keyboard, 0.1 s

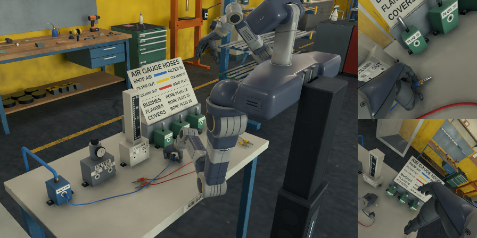R 131 360 1383, 0 100 0, -74 0 67, 96, tips 15 -12 123, 21 106 124, 4 106 125, -13 107 122, -28 104 102. L -5 855 1301, 7 100 6, 71 0 -70, 1, tips 18 -34 105, 19 -58 107, 6 -43 73, -10 -41 65, -21 -40 58. Base. Camera 850, 1 43 90, 100 -1 0

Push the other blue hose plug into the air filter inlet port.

L> a2 r4 s2 x1 thumb 0 -2 0 index 0 2 -1 middle 0 0 -2 ring 0 0 -1 little 0 0 -1
